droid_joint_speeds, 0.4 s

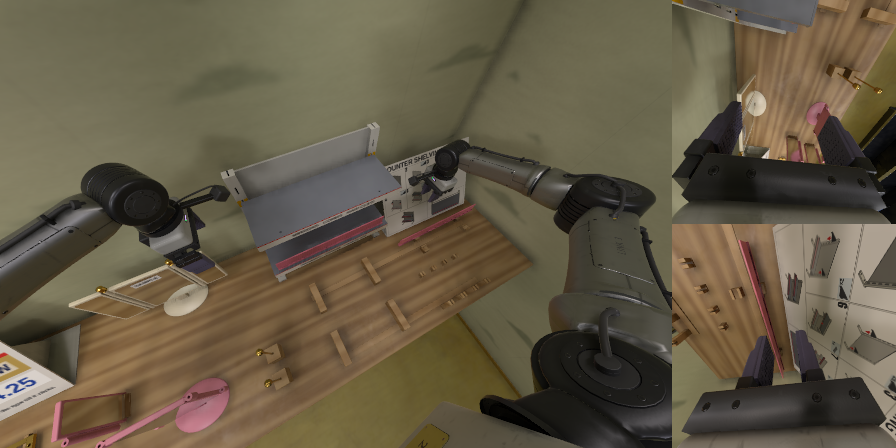R joints 48 76 -66 78 86 -71 -82, 446 -611 218, 1 3 -100, 99 -13 0, 30. L joints 97 26 -96 91 98 -84 -33, 556 76 419, 0 -6 -100, -99 14 -1, 94. Torso joints 485. Head -35 58. Camera 216 -39 840, 43 -30 -85, -57 -82 0

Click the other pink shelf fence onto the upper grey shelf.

[-0.27, 0.01, -0.06, -0.22, 0.10, 0.33, -0.25, 0.68, 0.00, 0.00, 0.00, 0.00, 0.00, 0.00, 0.00, 0.00, 0.000, 0.00, 0.00]
